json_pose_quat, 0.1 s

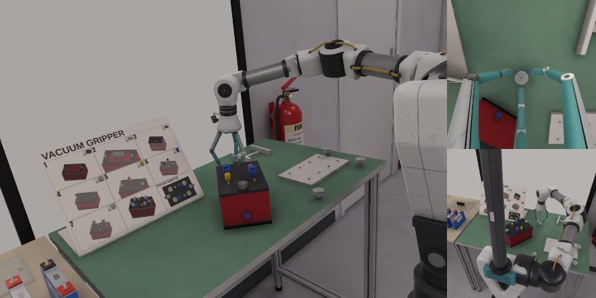R 701 -24 42, 7 2 -100, -51 -86 -5, 49, tips 0 -31 199, 27 16 199, -27 15 199. Base. Camera -188 721 517, 74 -59 -33, -66 -74 -13
{"arm": {"position": [0.701, -0.024, 0.042], "rotation": [0.018, -0.963, 0.268, -0.032], "gripper": 0.049, "thumb": [0.000, -0.031, 0.199], "index": [0.027, 0.016, 0.199], "middle": [-0.027, 0.015, 0.199]}, "base": [0.000, 0.000, 0.000]}

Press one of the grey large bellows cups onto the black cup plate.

{"arm": {"position": [0.700, -0.024, 0.029], "rotation": [0.002, -0.963, 0.268, -0.004], "gripper": 0.037, "thumb": [0.000, -0.029, 0.199], "index": [0.025, 0.015, 0.199], "middle": [-0.026, 0.014, 0.199]}}
